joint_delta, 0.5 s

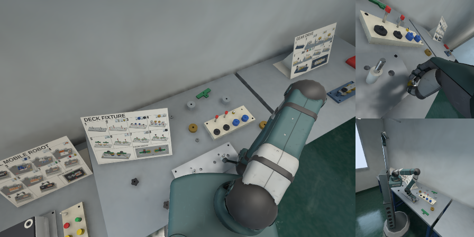R joints 34 72 139 -70 0, 320 -156 36, 3 -2 -100, 83 -56 4, 18, tips 15 32 123, 25 63 125, 6 65 125. Torso joints 860. Base. Head 2 58. Camera 9 175 947, 53 2 -85, 3 -100 0

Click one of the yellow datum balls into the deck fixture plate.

R499471523506500513t500490501i499504500m500503500 B500500500 E500499
